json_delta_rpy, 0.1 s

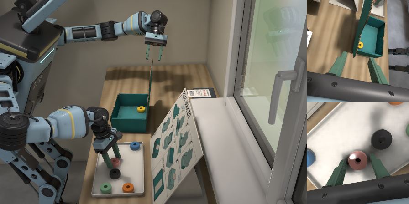R 500 -339 22, 24 -8 -97, -33 -95 0, 55. L 625 197 245, -11 -62 -78, -99 -2 15, 50. Base. Camera 753 -1312 876, -8 86 -51, 100 8 -2

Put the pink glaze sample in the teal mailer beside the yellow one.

{"right": {"position": {"x": 0.0, "y": 0.1, "z": 0.4}, "grip": 0.33}}
